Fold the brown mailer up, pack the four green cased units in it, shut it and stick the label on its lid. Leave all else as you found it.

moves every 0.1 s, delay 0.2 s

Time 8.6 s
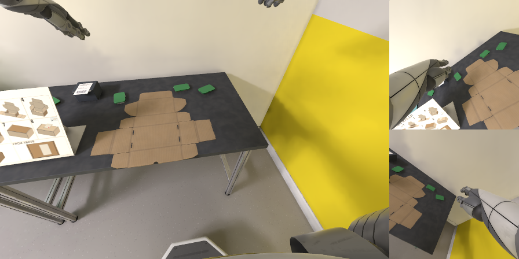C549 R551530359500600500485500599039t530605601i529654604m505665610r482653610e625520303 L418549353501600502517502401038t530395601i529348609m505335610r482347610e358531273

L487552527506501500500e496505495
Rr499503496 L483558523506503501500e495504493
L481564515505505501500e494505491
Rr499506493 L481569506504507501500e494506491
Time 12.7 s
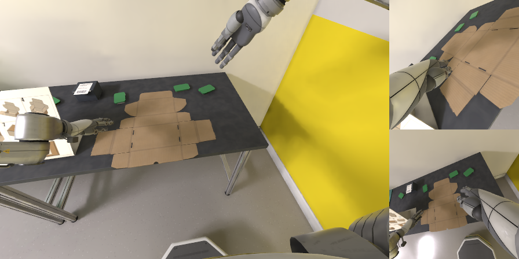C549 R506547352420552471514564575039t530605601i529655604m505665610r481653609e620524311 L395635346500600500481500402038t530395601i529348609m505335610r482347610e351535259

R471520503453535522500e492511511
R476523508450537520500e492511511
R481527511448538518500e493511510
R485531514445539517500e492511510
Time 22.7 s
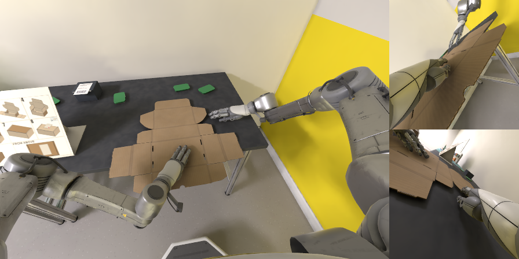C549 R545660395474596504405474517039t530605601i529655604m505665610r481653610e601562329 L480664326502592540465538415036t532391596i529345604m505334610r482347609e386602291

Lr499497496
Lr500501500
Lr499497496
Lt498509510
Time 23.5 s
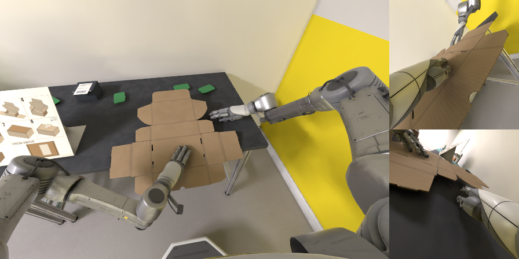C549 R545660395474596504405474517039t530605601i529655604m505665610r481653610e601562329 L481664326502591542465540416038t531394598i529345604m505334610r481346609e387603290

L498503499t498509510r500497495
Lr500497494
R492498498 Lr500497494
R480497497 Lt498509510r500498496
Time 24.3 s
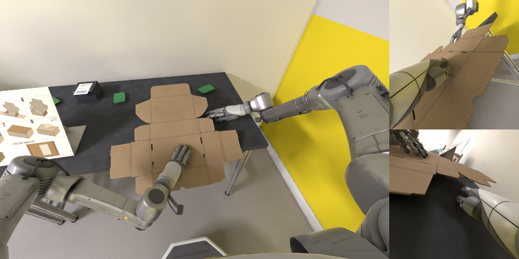C549 R537659395474596504405474517039t530605601i529655604m505665610r481653610e599561330 L481664326502590543465541416040t531395601i529345604m505333609r481342603e387603290

R474494497
R479493496500499500500
R486491496501498499500 L498502499497500501500
R491490496500497499500i500499502 L498501499494500501500m500502503
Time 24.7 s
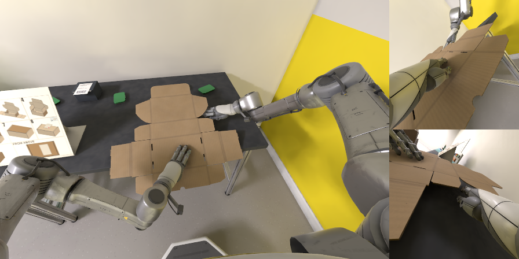C549 R525658394474597504405474517039t530605601i529655604m505665610r481653610e595560332 L481664326502590543464541416040t530395601i529345604m505334609r481343605e387603290

R495489496500497499500 L498500499492499501500e499489507
R497488496500497500500 L498499499489499501500m500504504
R499488496500497500500i500501499 L498499499487499501500m500504504r500501501
R499489495500497499500i500502498 L498499499486500501500m499505505
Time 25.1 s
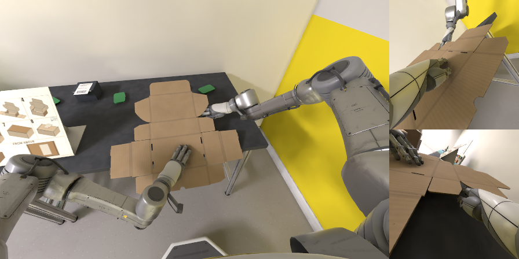C549 R521654393475597503404475514038t530605601i529654606m505665610r481653610e593557333 L481664325502592539465537414043t530397603i529345604m505332608r481343604e387602291

R498490495500497499500i501502497 L498500500485500501500m499504506
R498490494499497499500i501502498 L498500500484499501500m499504506r500502503
R499490493499497499500i501502498 L498501500484499502500m500506508r500503504e500479513
R498488492500496499500 L498501500483499502500t500502501m500509510
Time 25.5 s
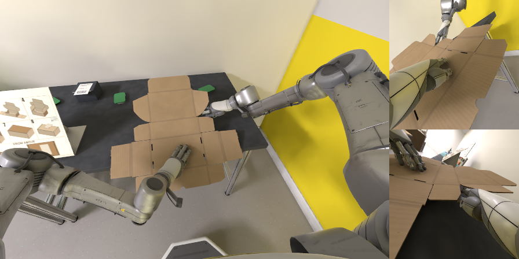C549 R521650391476597503403476510039t530605601i528654606m505665610r481653610e593553334 L481662324503596526465525410046t529400606i529345604m504331605r481342603e385597293

R498486489500495499500i501500500 L498503500484500502500t500500499r500505505
R498484486500493498500i502499501 L498505500t500499499m500510511
R496486483500492498500i502499501e501489499 L498506500491500502500t501496496
R494489481500491498500i502500499 Lt500498498r501505506
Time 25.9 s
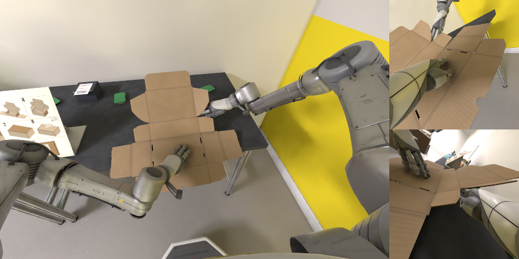C549 R520646388478597501403478505039t530605601i528655605m505665610r481653610e593548333 L481660323503599513465514407047t529401606i529345604m504330604r480341602e384592296

R493494480500491498500 Lt500498498m501510512
R492497482501490498500i502502496e496500502 Lm501511512
R492500482501491498500i503505494e498503501 Lt499503504m501512513r501505505
R494501481500494497500i502504495 Lt499502502
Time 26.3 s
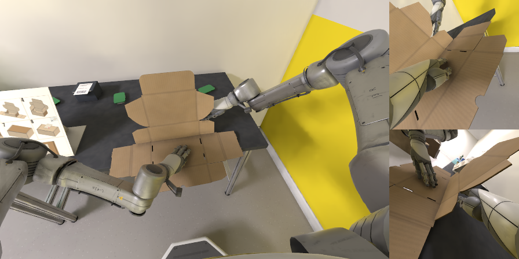C549 R519642380481598498402481493038t530605601i528652607m505665610r481653610e594543333 L481660323503599511465511407042t530396601i529345604m504331606r481343604e384591296

R495501480500496496500i501503496 Lt500501501m501512512
R495501480501498495500i499499501 Lt500501500m501512512r500502503
R496502480501499495500i499498503 Lt500500501m500512512
R497504481501500495500i499498503 Lt500500501r500501502
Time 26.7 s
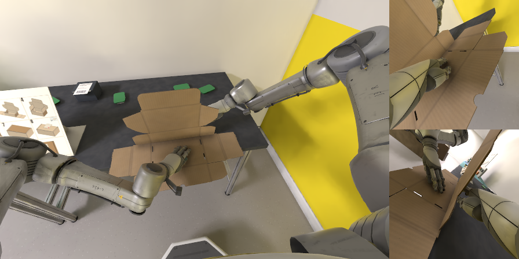C549 R516642373485599497402485484042t530603603i530657601m505665610r481653610e593542332 L481659323503599510465510407039t531394599i529345604m505334609r481346607e384590296

R499505483501500495500t501502498i499499502 Lt500499500
R501504485501499496500 Lt500501501m500512512
R502503486501499496500 Lr499501501
R502505486501500495500 Lt500501501
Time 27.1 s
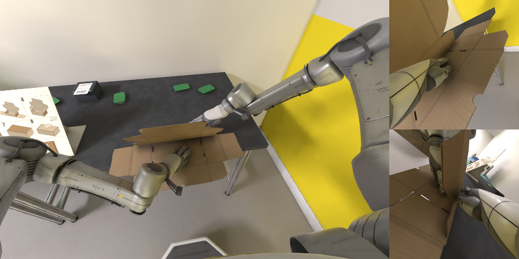C549 R516644366492600499402492484040t530604601i529655604m505665610r481653610e593538332 L481659323503600510465510407038t531393598i529345604m505334609r482345608e384590297

R502505488501500496500 Lt499502502m500512513
R501504490500499497500 Lr499501500
R501503493500499498500 Lm499513513
Lt500500501m499511511r499500499
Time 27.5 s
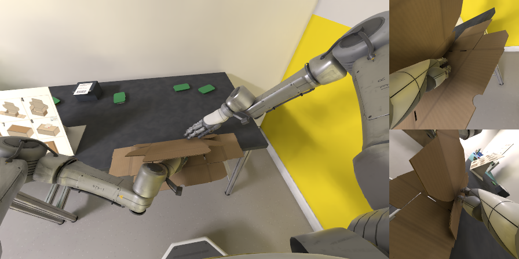C549 R517646361498600500401498484038t531606600i529655605m505665610r481653610e593536332 L481659323503599510465510407038t531393598i529345604m505334609r481345608e384590297

Lt500499499m499512511r500498498
hold
R499501498t500499501 Lt500501501m498511511
R498500501501499500500 Lt499502502
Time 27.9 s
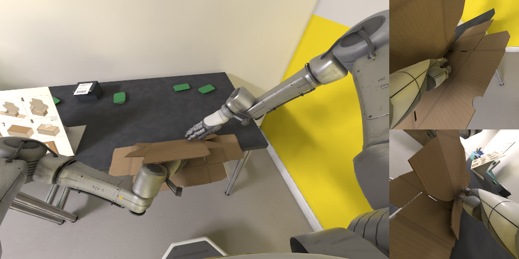C549 R517646360499600499401499484038t531606599i529655605m505665610r481653610e592535332 L481659323503599510465511407038t531393599i529345604m506335610r481345606e384590296

R498498508500499502500t500498501 Lt499502503
R497497515500499505500t499497503 Lt500501501
R498496521500499506500
R500498524499500507500t500499502 Lt499502503m498512511
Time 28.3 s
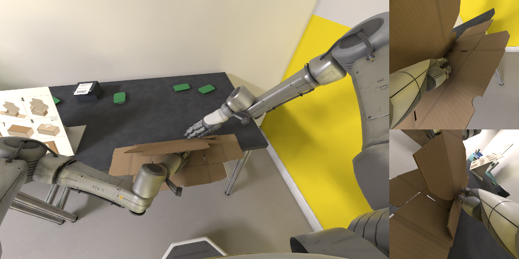C549 R516645363495600499401495484038t531606599i529655605m505665610r481653610e593537333 L481659323503599510465510407038t531394599i529345604m505334610r481344605e384590297

R501500525499500507500t500499501 Lm497512511
R503504525499501507500t500499501
R507506522500504506500t500498502r500503496 Lt499503504
R510508517500509504500t500499501
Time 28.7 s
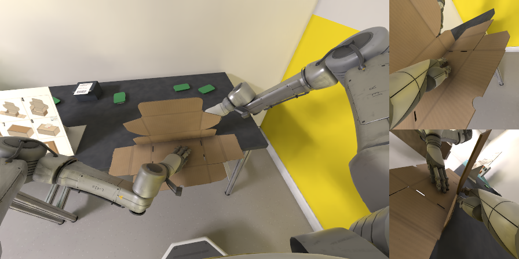C549 R516645372486599497402486483039t530605601i529655605m505665610r481653610e593543333 L481659323503599510465510407038t531394599i529345604m505335610r481344605e384590297

R515508513501508502500t500500501 Lm497512511
R521508511501503499500t500501499
R525507510501498497500 Lt499504504m497512512
R527507509501496496500 Lt499504505m497510511
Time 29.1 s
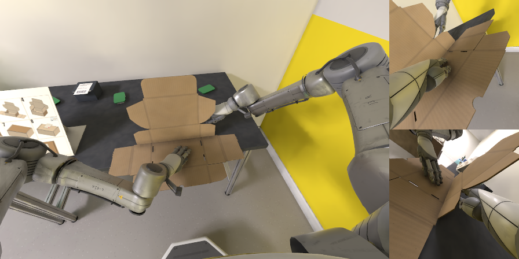C549 R521648380481598498402481492041t530603602i529655605m505665610r481653610e596550332 L481659323503599510465510407038t531394599i529345604m505335611r481344605e384590297

R528507509501495495500e499509501 Lt499505505
R529507510501494495500e500513500 Le501496503
R523505508500496496500e500514500 Lt499504505
R511502503 Lt499505507m497510510
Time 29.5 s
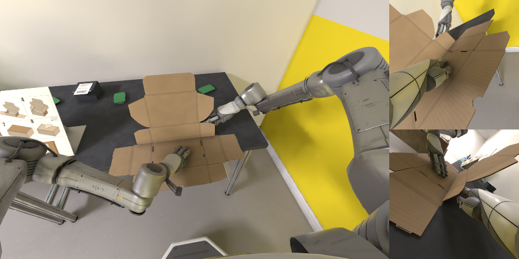C549 R533651384487599499402486486040t530604601i529655605m505665610r481653610e596552332 L481659323503599510465510407039t531395600i529345604m505335611r481344605e384590297

Lt499505506
R499500499 Lt499504505
Ri500500499 Lm497509509
Ri501500500 Lm497509508
Lt499505506
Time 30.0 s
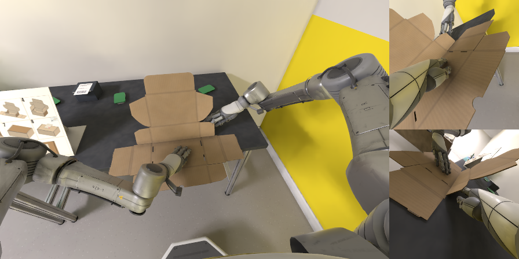C549 R538653385489599498402489484040t530604601i529655605m505665610r481653610e597555332 L481659323503599510465511407039t531395600i529345604m505335611r481344605e384590297

R499500500 Lt498506506
Lt498506507
Ri499500500 Lm498509509
Lt498510510
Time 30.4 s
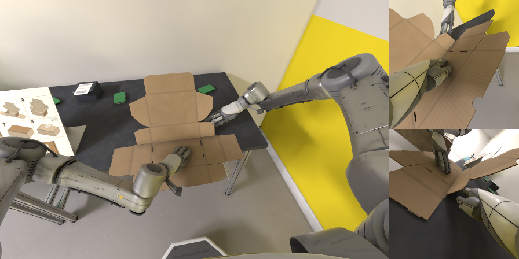C549 R537653385489599498402489484040t530604601i529655604m505665610r481653610e597555332 L481659323503599510465510407038t531394600i529345604m505335611r481344605e384590296

Lt498507507
L498505499
L498495499t498507508
L496484499494501503500t498508509m498508509e500477511
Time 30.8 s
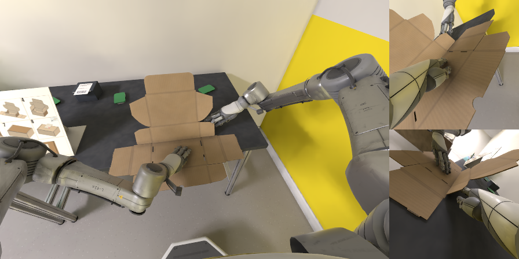C549 R537653386489599498402489484040t530604601i528655605m505665610r481653610e597555332 L481659323503599510465510407039t531395600i529345604m505335611r481344605e384590297

L493479503492505505500t499503504m498507507e497463514
L490478506491509507500t501498498m499501501e496452515
L487479509490514508500t501495495m501494493e497443514
L484481512488517510500t501495494m502492491e499439513
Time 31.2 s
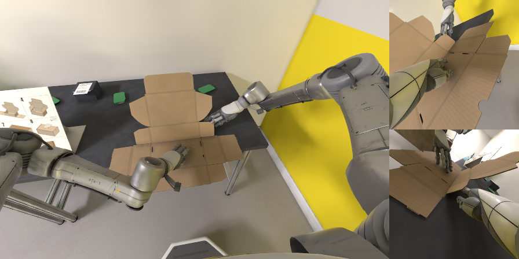C549 R537653385489599498402489484040t530604601i528655605m505665610r481653610e597555331 L479654323500600504462504408042t529402608i529345604m503343619r481344606e383582299

L484482513487517510500t501496496m502493493e504439512
L484483513488517510500e510439512
L484483513488518510500e516440511
L484483513488518510500e524442511
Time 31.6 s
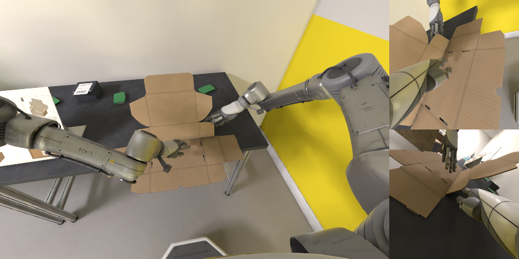C549 R538653385489599498402489484040t530604601i528655605m505665610r481653610e597555331 L473647327486598490443483420040t530397602i529345604m504335611r481344606e383559304

L484483512488517510500e529444510
L484484512489517509500
L487490509491514508500
L491498506494510506500
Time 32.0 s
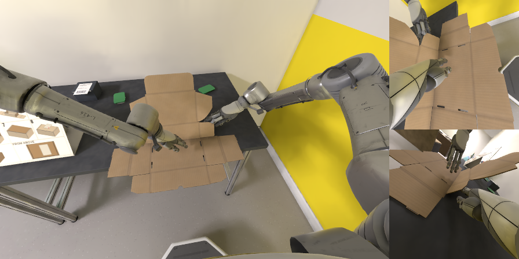C549 R538653385489599498402489484040t530604601i528655605m505665610r481653610e597555331 L466641332468592479429462442040t530396601i529345604m505334610r481344606e392535308

L493508503497505503500
L494514500499502501500
L492516498
L491513498
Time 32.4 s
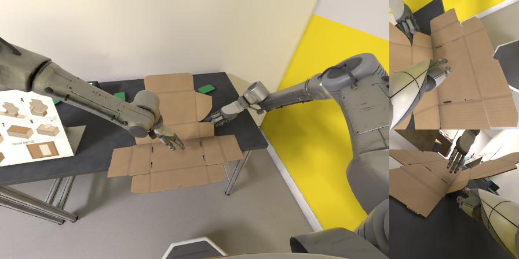C549 R537653385489599498402489484040t530604601i528655604m505665610r481653610e597555331 L461639335457587476424450457040t530395601i529345604m505334610r481344606e399527311

L492511497
Ri501500500
Lm497504505
Lm497505506
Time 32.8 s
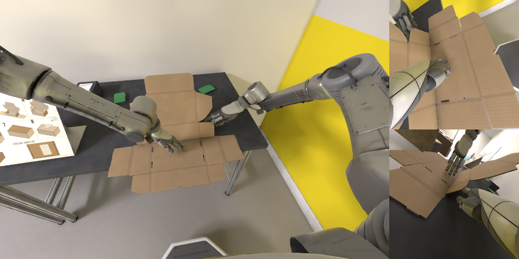C549 R538653385489599498402489484040t530604601i528655605m505665610r481653610e597555332 L459644336459588478423453457042t530395601i529345604m506331605r481344606e396531311

Lm496506507
R501500498 Lm496507508
R505507492501500499500 Lm495507508
R509513484501501498500 Lm495507508
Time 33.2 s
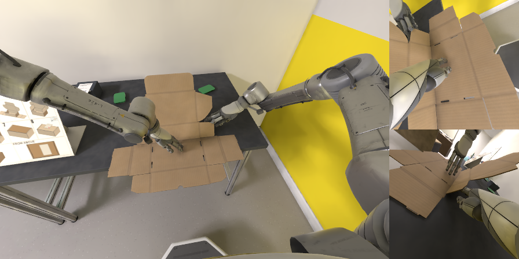C549 R537653385489599498402489484040t530604601i529655604m505665610r481653610e597555331 L459644336460589479422454457041t530395601i529345604m507331606r481344606e395532310

R508507478 Lm495507508
R505496477i500500499 Lm495508509
R499490477500500500500 Lm495508509
R494488477i500500499 Lm495509510
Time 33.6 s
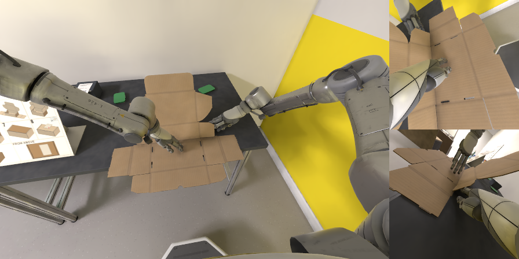C549 R540657380491600499402491485040t530604601i529655605m505665610r481653610e601555329 L459644336460589479422455457041t530395601i529345604m506332607r481344606e395532310

R492489476i501500500 Lm495509510
R492491475i502500500 Lm494510511
R492492475
R491493476m501500501 Lm494511511
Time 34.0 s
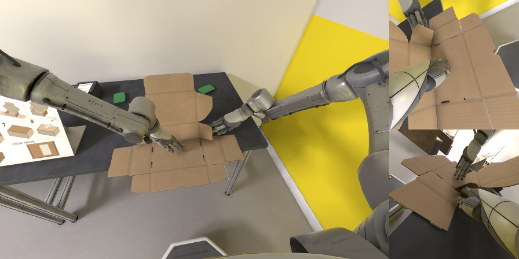C549 R539653371491600499401491486039t530604601i527653605m505665610r481653610e607549326 L459644336460589479422455458041t530395601i529345604m506332607r481344606e395532310

R488498478i500502499m503501500 Lm494511511
R485503481i500501499m503502498 Lm495511512
R482507484m502502497 Lm495511512
R479508486
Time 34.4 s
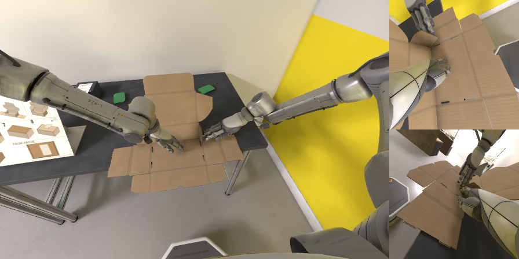C549 R535651361491600499401491486039t530604601i529655605m504664612r481653610e610546323 L459644336460589479421455458040t530395601i529345604m505333608r481344606e395532310

R477508491m500503497
R476507496m500502498
R475507503m499500500r499504495
R477507506m499499502r499504494
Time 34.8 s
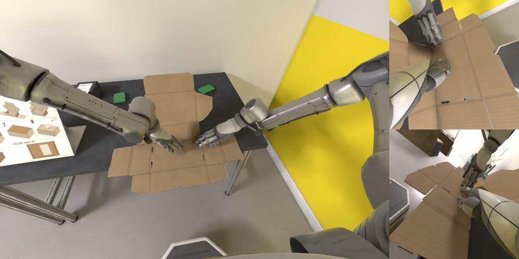C549 R527654355491600499402491485040t530604601i529655604m506666609r481653610e608549325 L459644336460589479421455458040t530395601i529345604m505333609r481344606e395532310

R485505505r499504493
Rm500499501r499504494
Rm500500499r499504493
Rm500500499r499503493 Lm495512511
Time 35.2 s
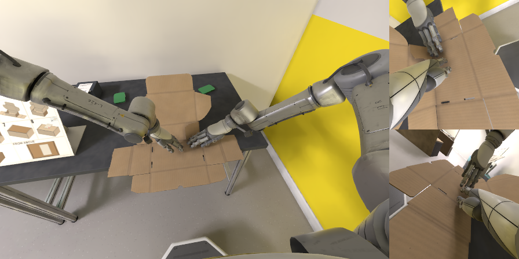C549 R519657357491600499402491485040t530604601i529655604m505667610r482654608e602552329 L459644336460589479421455458040t530395601i529345604m505333609r481344606e395532310

Rm500500499
Rm500500501r499501495 Lm495513512
Rr499500498
R501499499r499501498 Lm495513513
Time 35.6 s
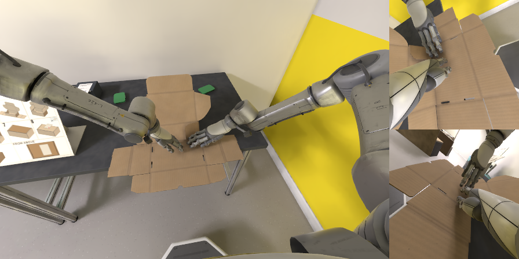C549 R519657357491600499402491485040t530604601i529655604m505666609r481657603e601552329 L459644336460589479421455458040t530395601i529345604m505333609r481344606e395532310

R512495496m500500499r499500499
R524490494m500501498r499500500 Lm495514514
R530488498m500501499r499500502
R529488506m500499501r499500502
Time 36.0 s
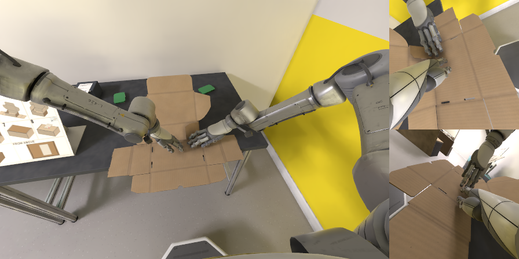C549 R523656356491600499402491485040t530604601i529655604m505666610r481658600e606550326 L459644336460589479421455458040t530395601i529345604m505333608r481344606e395532310

R529488512r500498504e509488493 Lm495514514
R529488513m500499501r501498504
R531491507r501498504
R531494498499502500500r501500502
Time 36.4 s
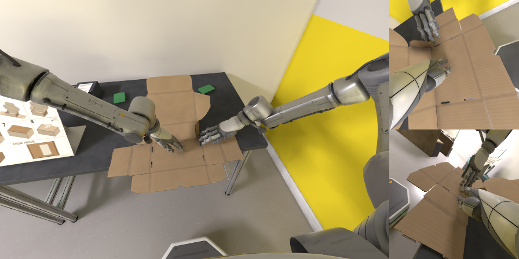C549 R535651359490600499402490485039t530604601i529655604m505665611r480657603e611545322 L459643336460589479421455458040t530395601i529345604m505334609r481344606e394532310

R523500479499504502500 Lm495515514
R512503462500506504500
R503506451500508505500r500501498 Lm495515514
R498507446499509506500
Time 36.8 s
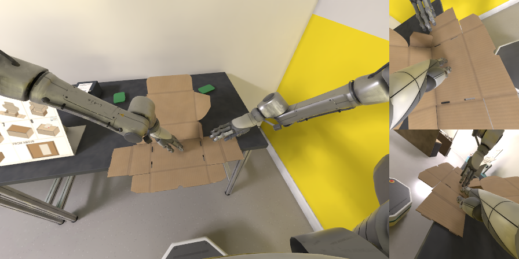C549 R546649357489599499401489488040t530604601i529655604m505666610r481657605e618544317 L459643336460589479421455458040t530395601i529345604m505334610r481344606e394532310

R492507446500508506500
R487508447500507506500r499501498
R481508449500506507500r499502497 Lm496514513
R476508450500506507500
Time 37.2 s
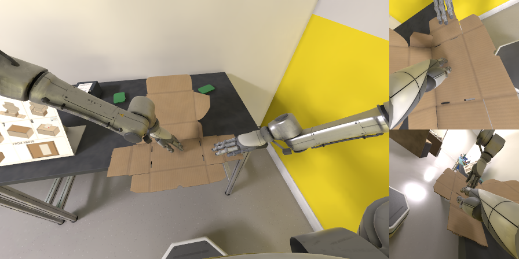C549 R545652336481598500402481500040t530604601i529655604m505666610r481655607e632549303 L459643336460589479421455458040t530395601i529345604m504335610r481344606e394532310

R472508451501506506500r500503496 Lm497514513
R470508452501505506500
R469508452501505506500
R470507456501505506500r500503496
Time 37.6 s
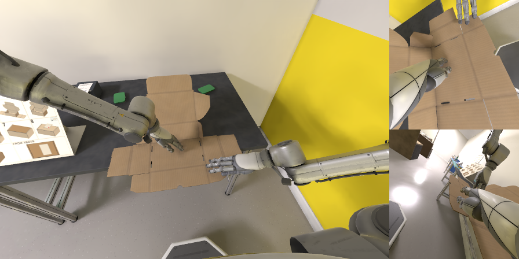C549 R536655315473596502404473509040t530604601i529655604m505666610r481654609e640565289 L459643337460589479421455458040t530395601i529345604m504335610r481344606e394532310

R481504472501504504500
R492501489
Lm497513513
hold
